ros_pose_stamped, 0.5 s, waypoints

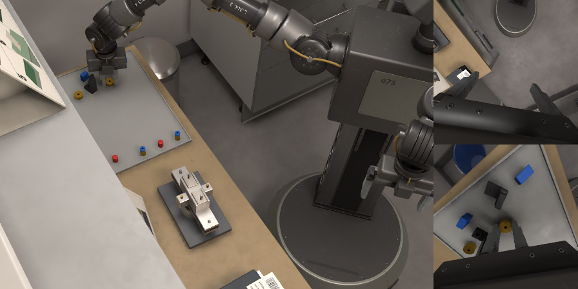R 78 -828 25, 0 0 -100, -42 91 0, 25. L 457 -20 342, 0 0 -100, 0 100 0, 110. Base. Camera 1225 -267 1502, -56 -11 -82, -25 97 5
right_pose: {position: {x: 0.0776, y: -0.8280, z: 0.0247}, orientation: {x: 0.215, y: -0.977, z: 0.000, w: 0.001}}
right_gripper: {position: 0.0255}
left_pose: {position: {x: 0.4571, y: -0.0199, z: 0.3422}, orientation: {x: 0.000, y: -1.000, z: 0.000, w: 0.000}}
left_gripper: {position: 0.1100}
base: {forward: 0.0000, left: 0.0000, turn_left: 0.000}

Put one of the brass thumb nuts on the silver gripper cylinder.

right_pose: {position: {x: 0.0992, y: -0.8120, z: 0.0497}, orientation: {x: 0.214, y: -0.977, z: 0.000, w: -0.001}}
right_gripper: {position: 0.0125}
left_pose: {position: {x: 0.4575, y: -0.0189, z: 0.3426}, orientation: {x: 0.000, y: -1.000, z: 0.000, w: 0.000}}
base: {forward: -0.0003, left: 0.0001, turn_left: -0.001}
